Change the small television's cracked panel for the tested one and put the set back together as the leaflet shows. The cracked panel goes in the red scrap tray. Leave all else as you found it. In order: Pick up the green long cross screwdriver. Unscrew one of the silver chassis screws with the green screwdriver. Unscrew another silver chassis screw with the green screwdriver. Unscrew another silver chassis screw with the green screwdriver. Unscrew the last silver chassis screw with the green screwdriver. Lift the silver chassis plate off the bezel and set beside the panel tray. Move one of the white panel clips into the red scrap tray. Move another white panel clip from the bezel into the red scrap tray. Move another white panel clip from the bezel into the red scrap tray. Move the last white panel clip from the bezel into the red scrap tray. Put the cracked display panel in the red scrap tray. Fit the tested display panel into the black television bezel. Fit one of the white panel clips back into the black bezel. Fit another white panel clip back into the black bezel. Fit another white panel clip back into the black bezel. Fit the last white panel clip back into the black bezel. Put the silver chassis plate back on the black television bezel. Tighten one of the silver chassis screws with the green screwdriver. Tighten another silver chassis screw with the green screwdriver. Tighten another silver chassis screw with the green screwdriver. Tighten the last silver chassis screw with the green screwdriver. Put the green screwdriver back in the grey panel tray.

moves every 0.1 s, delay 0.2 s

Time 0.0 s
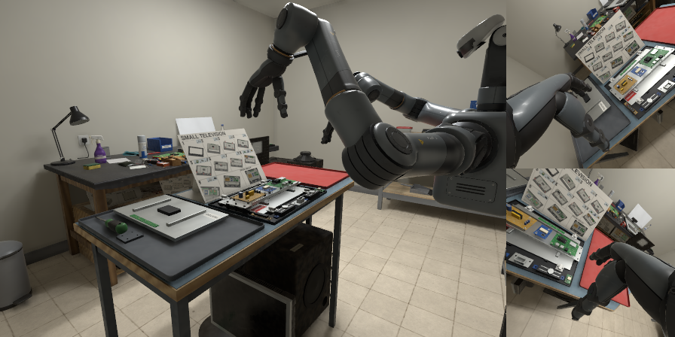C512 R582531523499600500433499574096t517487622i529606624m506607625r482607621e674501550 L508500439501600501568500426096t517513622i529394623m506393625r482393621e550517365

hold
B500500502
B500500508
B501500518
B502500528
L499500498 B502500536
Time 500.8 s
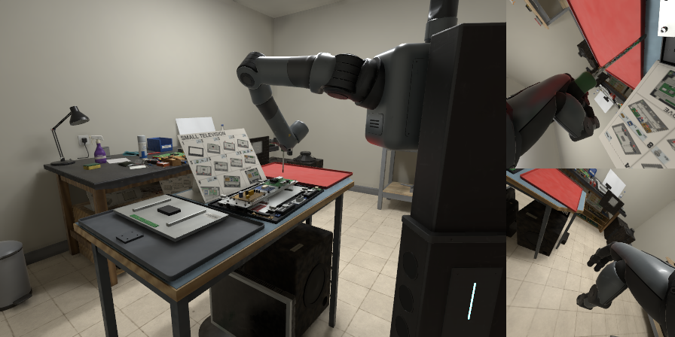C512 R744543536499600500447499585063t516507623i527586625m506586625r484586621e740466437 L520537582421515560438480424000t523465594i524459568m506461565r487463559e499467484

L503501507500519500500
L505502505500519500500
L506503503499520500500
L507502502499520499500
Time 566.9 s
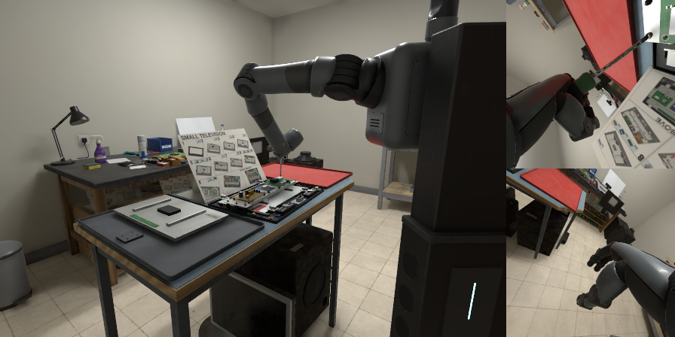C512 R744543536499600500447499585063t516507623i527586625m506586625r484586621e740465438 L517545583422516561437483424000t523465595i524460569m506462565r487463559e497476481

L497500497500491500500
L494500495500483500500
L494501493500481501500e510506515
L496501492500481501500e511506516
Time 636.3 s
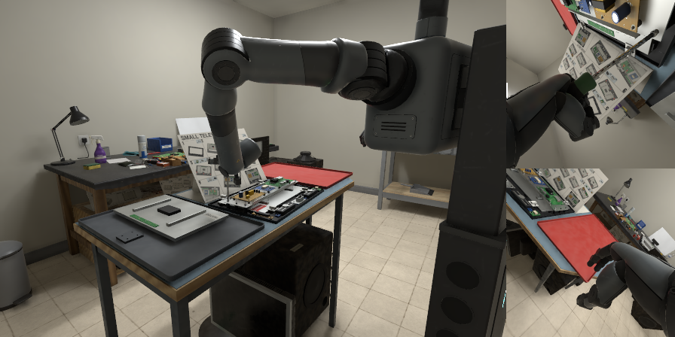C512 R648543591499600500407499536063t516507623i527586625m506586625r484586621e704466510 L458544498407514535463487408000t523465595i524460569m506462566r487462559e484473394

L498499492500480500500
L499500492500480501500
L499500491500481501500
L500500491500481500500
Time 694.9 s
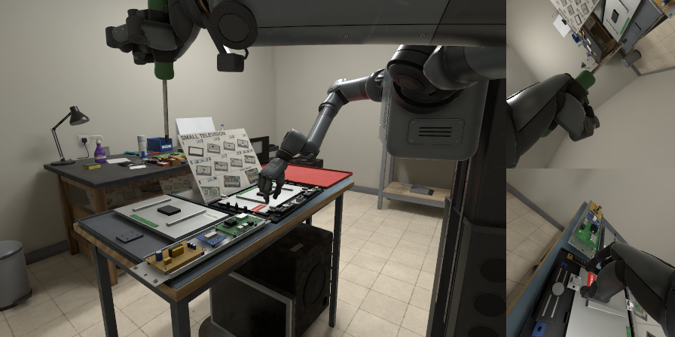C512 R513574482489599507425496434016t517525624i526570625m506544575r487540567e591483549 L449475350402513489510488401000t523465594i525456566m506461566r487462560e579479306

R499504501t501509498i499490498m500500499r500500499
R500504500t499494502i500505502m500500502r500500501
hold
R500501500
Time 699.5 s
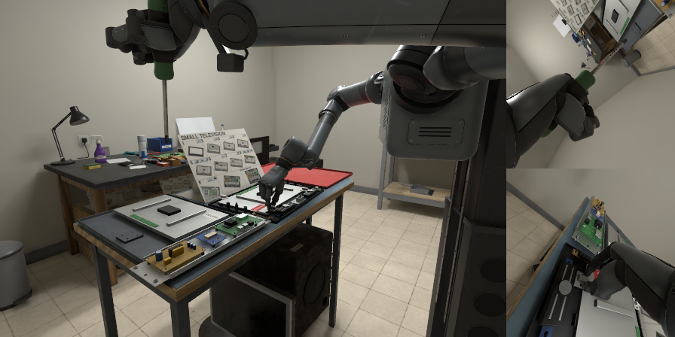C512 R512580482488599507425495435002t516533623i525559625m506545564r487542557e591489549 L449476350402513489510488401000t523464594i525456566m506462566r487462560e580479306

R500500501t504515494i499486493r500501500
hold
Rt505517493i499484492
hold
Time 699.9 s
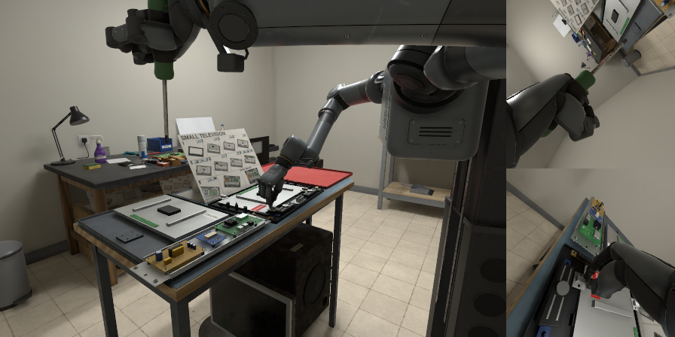C512 R512579482488599507425496434000t515542620i524551622m506545564r487542557e591488549 L449476350402513489510488401000t523464594i525456566m506462566r487462560e580479306

hold
R504500499500498500500
R508499496500496499500t503507497i499493496m500499502r500499502
R508500496500496499500t502488502i501510501m500500506r500499505
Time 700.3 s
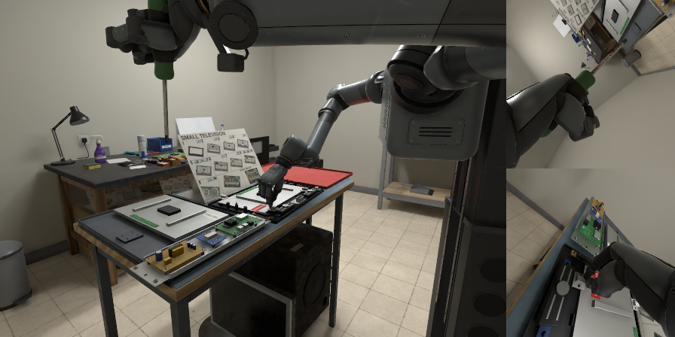C512 R512579482488599507425496434000t515543621i524551622m506545564r486543557e591487549 L449476350402513489510488401000t523465594i525456566m506462566r487462560e580479306

R506500496t501475503i502523502m500499510r500498509
Rt501474503i502525503
Ri502519502m500500505r500499505
Ri501506500m500500502
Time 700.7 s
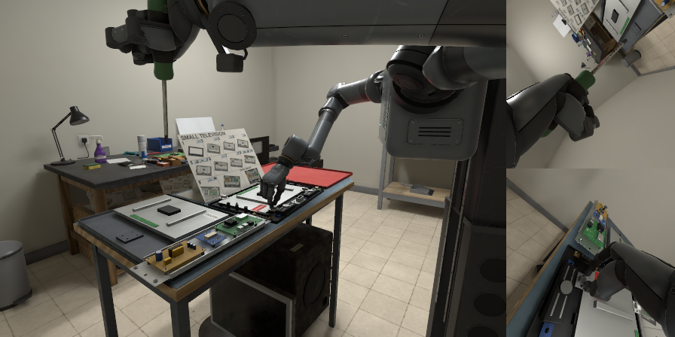C512 R514579481489599507428496431010t516529623i525565624m506544571r487541563e591486549 L449475350402513489510488401000t523465594i525456566m506462566r487462560e579479306

hold
Ri500499500m500500501
R500500499
hold
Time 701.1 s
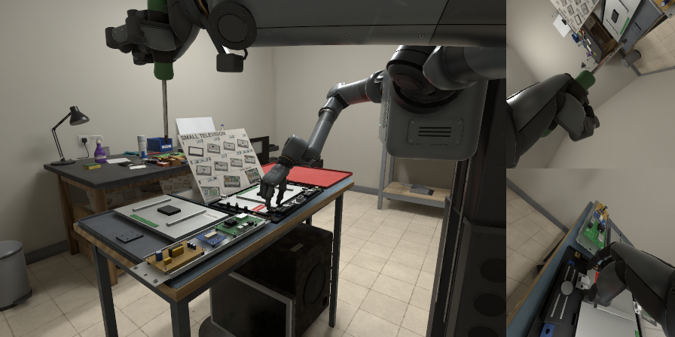C512 R514579481489599507428496431027t516516624i526576625m506544574r487541566e591486549 L449476350402513489510488401000t523465594i525456566m506462566r487462560e579479306

hold
hold
R498500503500503500500t501506500i500494500
R497501505500506501500t501512500i499489500
R497501504499506501500t501512500i499488500
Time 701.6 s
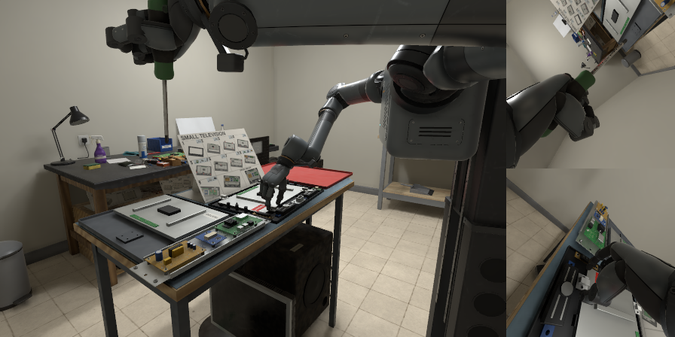C512 R514579481489599507428496431028t516516624i526576625m506544575r487541566e590486549 L449476350402513489510488401000t523465594i525456566m506462566r487462560e579479306

R497501503499504500500t500504499i500496499
R498501502500502500500t501511498i499489497m500500498r500500498
R499502500t500502500i500498500m500499500r500500501
R500502499t500504499i499494499m500500499r500499500
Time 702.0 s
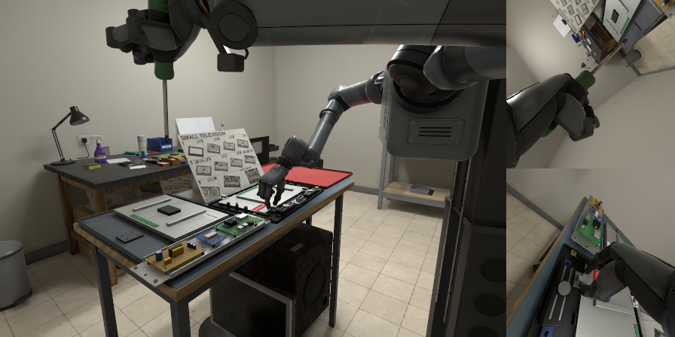C512 R513579482489599507423495437011t517527623i525565625m506544575r487541566e592489549 L449475350402513489510488401000t523465594i525456566m506462566r487462560e580479306

R501502500t501511497i499488496m500500498r500500498
R501502500t499500500i500499500m500500501r500500501
R500502500t500506499i500496499m500500499r500500499
Rt500495502i501508502m500500502r500500502
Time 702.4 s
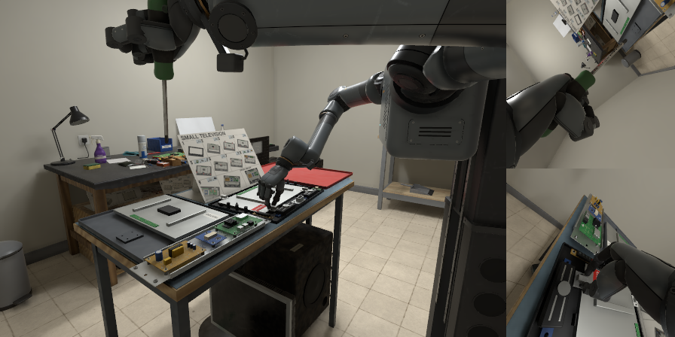C512 R512580482489599507422496437002t517533622i525558623m506544574r487540566e592490549 L449476350402513489510488401000t523465594i525456566m506462566r487462560e580479306

Rt500494502i501508502
Ri501509502
Rt500494502i500502501
Rt500497501i500497500
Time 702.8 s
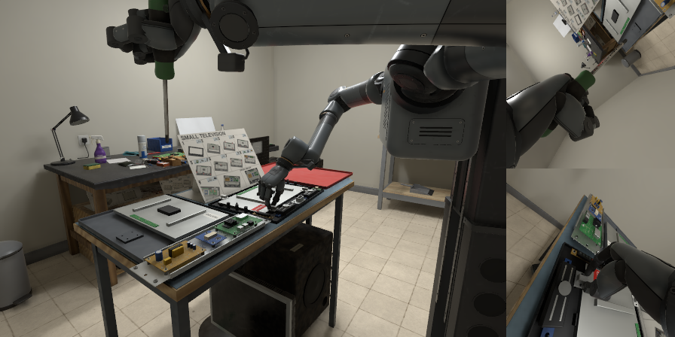C512 R512580482488599507422495437004t517532623i525563624m506544574r487540566e592490549 L449475350402513489510488401000t523465594i525456566m506462566r487462560e579479306

R501502501t499500500i500494500
Rt500502499i499493499
Ri499493499
Ri499493500
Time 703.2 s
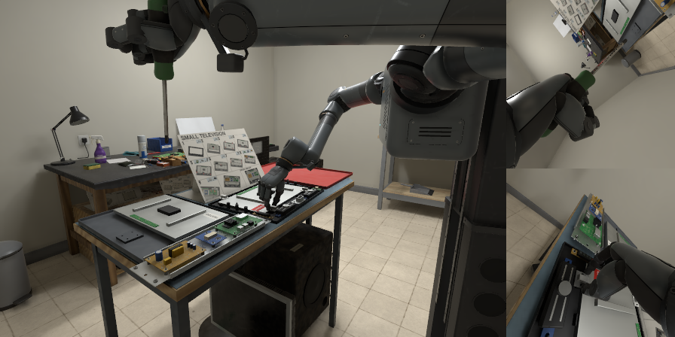C512 R512581482489599507422496437009t517528624i525563625m506544575r487540567e592490549 L449476350402513489510488401000t523465594i525456566m506462566r487462560e580479306

Rt501503500i500496499
R501501501t501507498i500493497m500500497r500500498
Rr500500497
Rm500500497
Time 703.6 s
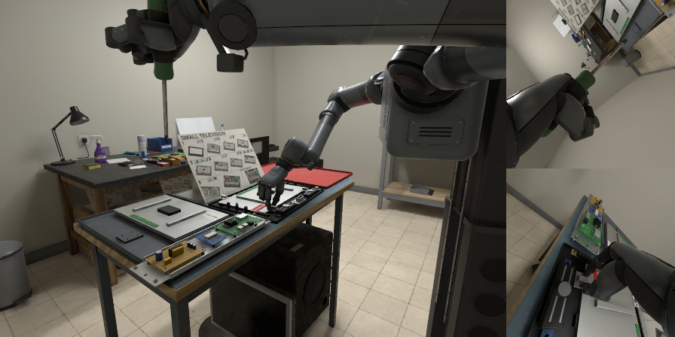C512 R512580482488599507423495437005t517530623i525559626m506544575r487540567e592490549 L449476350402513489510488401000t523465594i525456566m506462566r487462560e580479306

Rm500500497r500500497
Rm500500497r500500497
Rm500500497
Rm500500497r500500497
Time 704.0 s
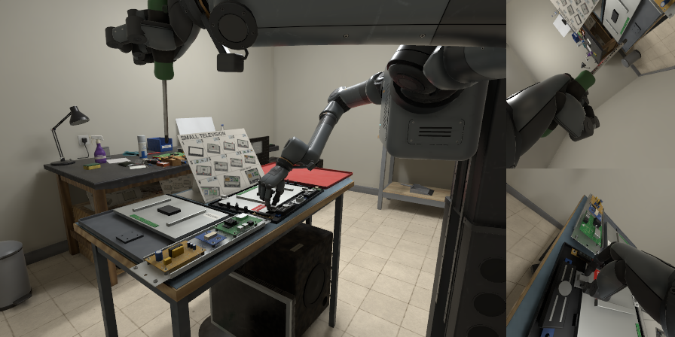C512 R512581482488599507422495437004t517531623i525561625m506544571r487540563e592490549 L449476350402513489510488401000t523465594i525456566m506462566r487462560e580479306

hold
Rm500500497r500501498
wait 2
Rm500501499r500501499
hold
R501501501499501500500
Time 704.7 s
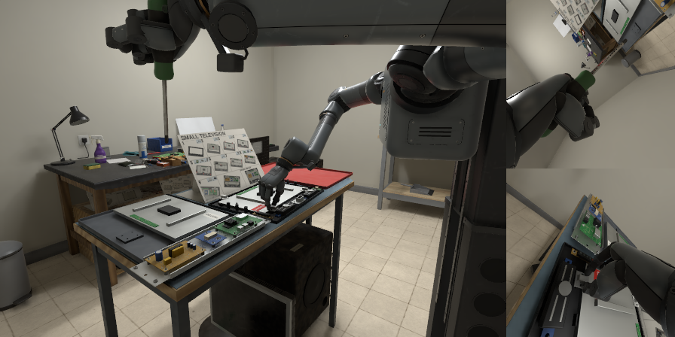C512 R512581482488599507422495437005t517531623i525561625m506544566r487541559e592490549 L449476350402513489510488401000t523465594i525456566m506462566r487462560e580479306

R502501502497502502500
R502501503495503504500
R502500503496503503500
R501500502
hold
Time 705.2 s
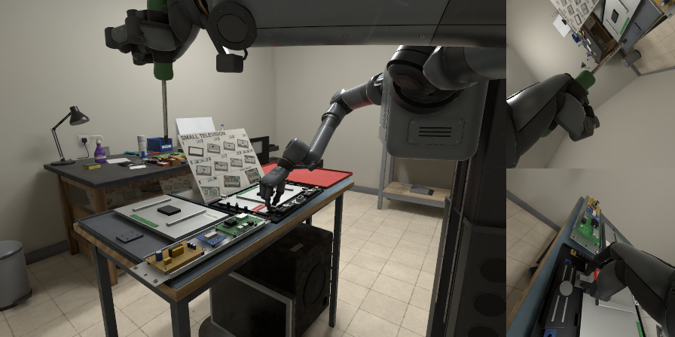C512 R513581482486599503421490439005t516532623i525561625m506545565r487542558e596493549 L449476350402513489510488401000t523465594i525456566m506462566r487462560e580479306

hold
hold
Rt501504499
hold
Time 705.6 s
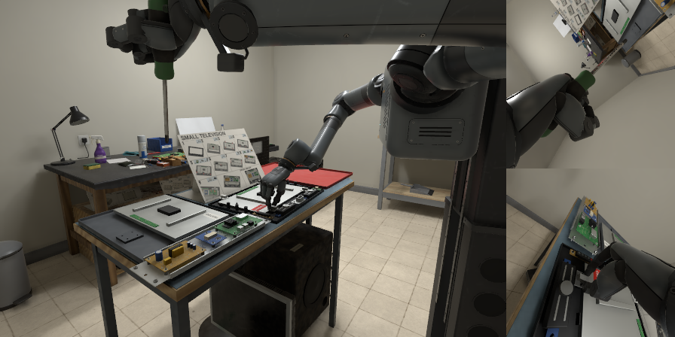C512 R513581483485599502420489441003t516532623i525559625m506545565r487542558e597494550 L449475350402513489510488401000t523465594i525456566m506462566r487462560e579479306

hold
R499500499504498497500
R499500499507496495500
Rt501503500i500495499
Rm500499501
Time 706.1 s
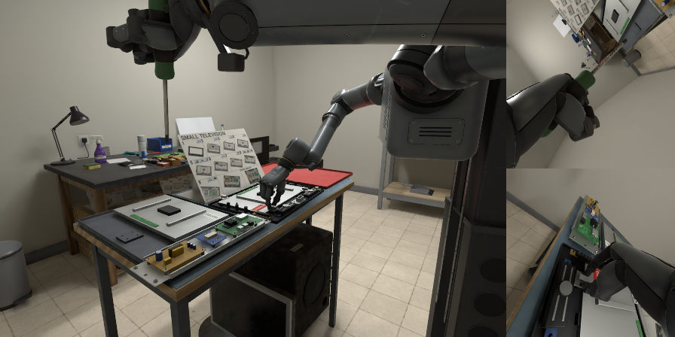C512 R513580482487599505421493439004t517532623i525559625m506545565r487542558e595492549 L449475350402513489510488401000t523465594i525456566m506462566r487462560e579479306

R501501501r500500501
Rt501504499i500495498
hold
Rm500501499r500500499
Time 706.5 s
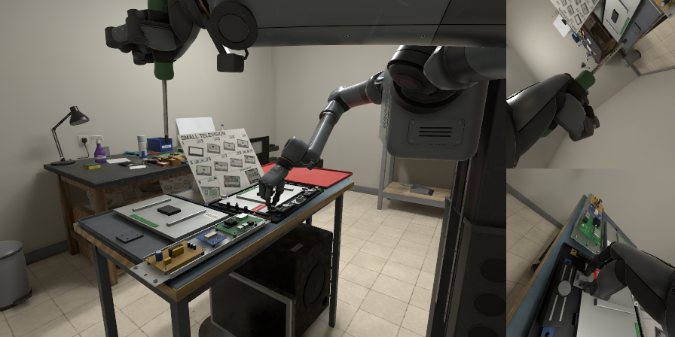C512 R513580482489599507422496437002t517533623i525559625m506544566r487542559e592490549 L449475350402513489510488401000t523465594i525456566m506462566r487462560e580479306

hold
hold
hold
R501500501
R501499501
